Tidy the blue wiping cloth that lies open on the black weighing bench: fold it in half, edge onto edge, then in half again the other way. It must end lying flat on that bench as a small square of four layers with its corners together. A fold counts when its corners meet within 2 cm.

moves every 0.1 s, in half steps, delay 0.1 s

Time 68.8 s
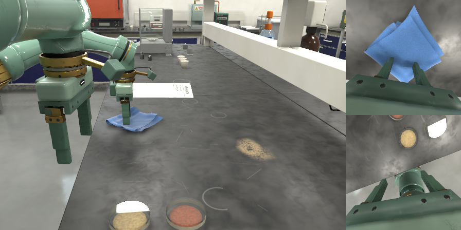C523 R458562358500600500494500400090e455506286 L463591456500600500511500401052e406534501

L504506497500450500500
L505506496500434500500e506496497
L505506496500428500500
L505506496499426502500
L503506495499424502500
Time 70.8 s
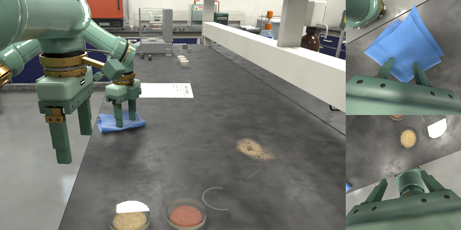C523 R458562358500600500494500400090e455506286 L462591451500600500539500592052e408519496

L469504490500424500500
L466504491499426502500e486488501
L465504490499426502500e486490501
L465504490499428502500
L470504493499442502500
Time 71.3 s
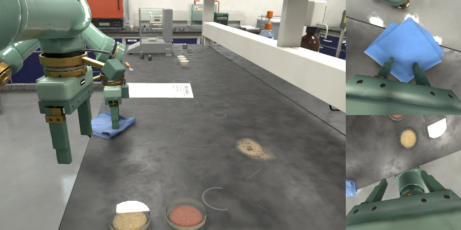C523 R458562358500600500494500400090e455506286 L454591448501600500471500596052e403515495

L478504495499460502500
L486504497500478500500
hold
hold
L497504501499500502500
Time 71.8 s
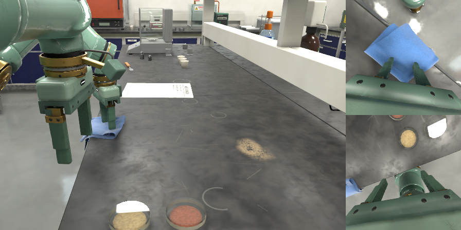C523 R458562358500600500494500400090e455506286 L450591447501600501448500585052e402513495

hold
hold
hold
L502504501
L506504501
L511504501
